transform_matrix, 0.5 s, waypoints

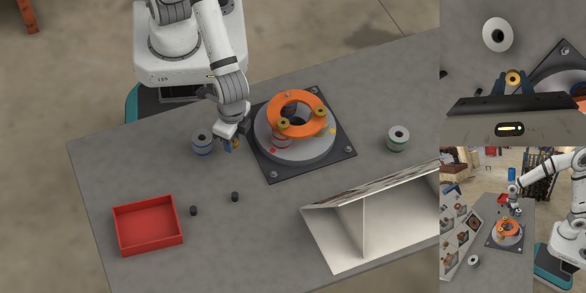R 528 142 50, 0 0 -100, -84 55 0, 30. Camera 1563 77 1559, -56 2 -83, 7 100 -2
matrix: -0.550 -0.835 0.001 0.528 -0.835 0.550 0.001 0.142 -0.002 0.000 -1.000 0.050; gripper: 0.030

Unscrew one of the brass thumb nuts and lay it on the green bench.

matrix: -0.545 -0.838 0.004 0.527 -0.838 0.545 0.002 0.141 -0.003 -0.002 -1.000 0.006; gripper: 0.000
